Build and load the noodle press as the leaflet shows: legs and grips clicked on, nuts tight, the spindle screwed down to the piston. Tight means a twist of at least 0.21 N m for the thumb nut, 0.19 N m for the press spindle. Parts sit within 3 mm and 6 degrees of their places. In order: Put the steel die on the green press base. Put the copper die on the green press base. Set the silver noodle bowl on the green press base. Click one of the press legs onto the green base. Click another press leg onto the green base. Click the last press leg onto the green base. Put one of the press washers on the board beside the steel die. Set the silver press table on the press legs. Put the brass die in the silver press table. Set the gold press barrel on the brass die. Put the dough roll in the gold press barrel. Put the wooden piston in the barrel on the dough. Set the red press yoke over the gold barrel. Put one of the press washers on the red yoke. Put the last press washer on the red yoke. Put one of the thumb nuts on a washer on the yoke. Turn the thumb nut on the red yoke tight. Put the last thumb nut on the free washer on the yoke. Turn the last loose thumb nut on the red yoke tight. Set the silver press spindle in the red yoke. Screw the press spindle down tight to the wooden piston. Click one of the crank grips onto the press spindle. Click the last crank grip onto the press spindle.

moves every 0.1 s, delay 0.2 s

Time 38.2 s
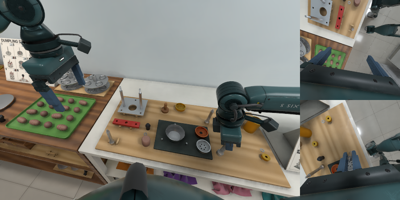C544 R568598304533594490469501405014e620534288 L443559320500600500493500400110e386518274

R452498526500477500500e456494538
R460501521500481500500
R471502515500486501500
R485502508500492501500
R495501503
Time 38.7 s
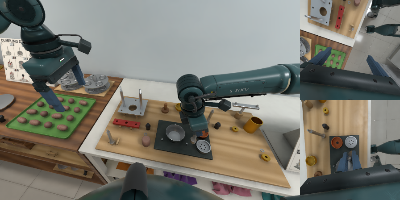C544 R547598315536593501503500400014e601532304 L443559320500600500493500400110e386518274

hold
hold
R501511501
R501522501501500500500
R501522500
